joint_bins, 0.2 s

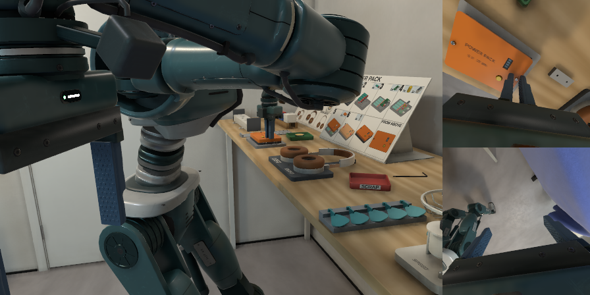R joints 88 18 73 113 85 107 48, 164 -571 1075, 0 0 -100, 0 -100 0, 110. L joints 32 123 -86 105 116 -40 16, 135 615 896, 0 0 -100, 71 -70 -1, 12. Torso joints 421. Base. Camera 340 -756 1200, -28 93 -24, 96 28 -4

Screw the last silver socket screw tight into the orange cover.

128 128 128 128 128 128 128 255 124 128 130 127 131 129 152 29 128 128 128 128
